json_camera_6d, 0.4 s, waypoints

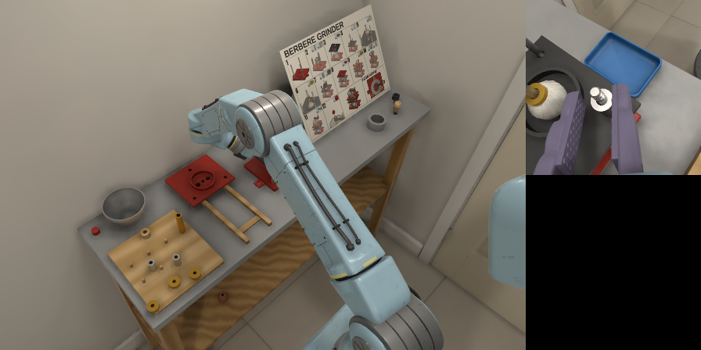R 26 -52 1091, 86 36 35, -4 74 -67, 24. Base. Camera 1705, 0 -67 -74
{"arm": {"position": [0.026, -0.052, 1.091], "rotation": [0.506, -0.564, -0.653, -0.039, 0.741, -0.670], "gripper": 0.024}, "base": [0.000, 0.000, 0.000]}

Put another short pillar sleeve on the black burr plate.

{"arm": {"position": [-0.005, -0.044, 1.045], "rotation": [0.575, -0.564, -0.593, 0.034, 0.741, -0.670], "gripper": 0.024}, "base": [0.000, 0.000, 0.000]}
